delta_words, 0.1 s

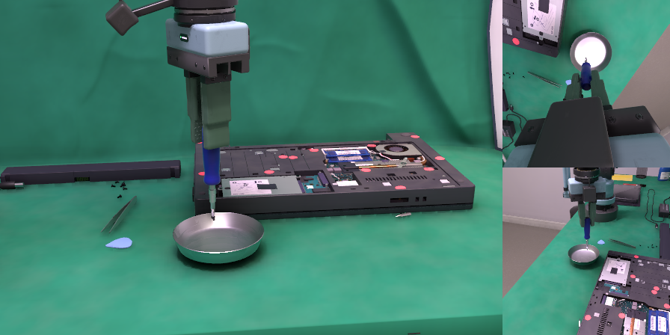R -49 196 648, 0 100 0, 54 0 -84, 19. Camera 337, -1 34 94, 100 2 0

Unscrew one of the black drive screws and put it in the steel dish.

R down 6 tipaway 0 close 9
